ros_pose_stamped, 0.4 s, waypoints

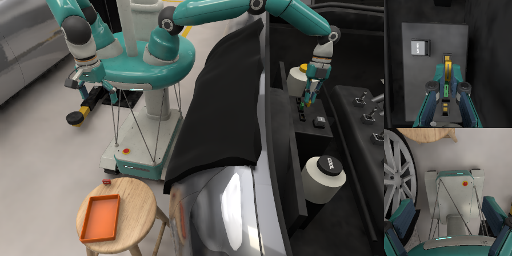R 436 44 486, 0 0 -100, 0 -100 0, 96. L 162 789 417, 34 0 -94, 0 -100 0, 8. Camera 985 484 952, -71 -15 -69, -21 98 1
right_pose: {position: {x: 0.4360, y: 0.0445, z: 0.4863}, orientation: {x: -1.000, y: 0.000, z: 0.001, w: 0.000}}
right_gripper: {position: 0.0960}
left_pose: {position: {x: 0.1625, y: 0.7889, z: 0.4172}, orientation: {x: 0.985, y: 0.000, z: 0.175, w: 0.001}}
left_gripper: {position: 0.0080}

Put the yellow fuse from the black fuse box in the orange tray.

right_pose: {position: {x: 0.4372, y: 0.0173, z: 0.4868}, orientation: {x: -1.000, y: 0.000, z: 0.000, w: 0.000}}
left_pose: {position: {x: 0.1773, y: 0.7685, z: 0.4606}, orientation: {x: 0.985, y: 0.000, z: 0.175, w: 0.000}}
left_gripper: {position: 0.0000}
